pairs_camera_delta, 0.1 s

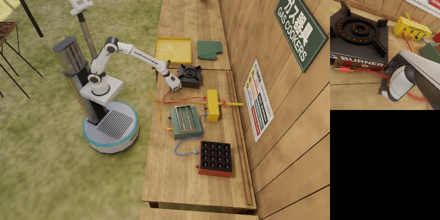R 81 -209 1902, -5 39 92, 85 50 -16, 6, tips 24 47 154, 25 87 157, 9 61 105, -14 57 94, -30 56 85. Base. Camera 2212, -2 -60 -80

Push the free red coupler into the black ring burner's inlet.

position x=+0 y=+0 z=+0 grip=-6 thumb thumb_x=+0 thumb_y=+5 thumb_z=+0 index index_x=+0 index_y=-5 index_z=+0 middle middle_x=+0 middle_y=+0 middle_z=+0 ring ring_x=+0 ring_y=+0 ring_z=+0 little little_x=+0 little_y=+0 little_z=+0 | base forward=+0 left=+0 turn_left=+0.0
